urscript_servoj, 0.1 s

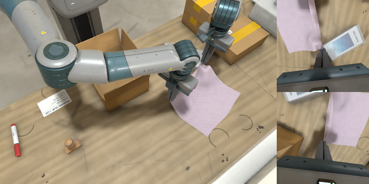R joints 92 5 -99 77 95 -83 -32, 638 64 70, -1 -1 -100, 97 24 -2, 2. L joints 109 47 -121 108 -83 70 -21, 579 296 71, -1 1 -100, -97 -23 1, 2. Torso joints 666. Camera 885 -258 809, -40 27 -88, 57 82 -1
servoj([1.6132, 0.0817, -1.7232, 1.3382, 1.6552, -1.4433, -0.5649]) # right
rq_move(251) # right
servoj([1.8951, 0.8261, -2.1187, 1.8769, -1.4470, 1.2290, -0.3689]) # left
rq_move(251) # left
set_torso([0.666])

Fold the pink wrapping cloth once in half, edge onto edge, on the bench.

servoj([1.6177, 0.0629, -1.7111, 1.2638, 1.6619, -1.4559, -0.6111]) # right
rq_move(254) # right
servoj([1.8934, 0.8053, -2.1029, 1.8083, -1.4172, 1.2491, -0.4207]) # left
rq_move(255) # left
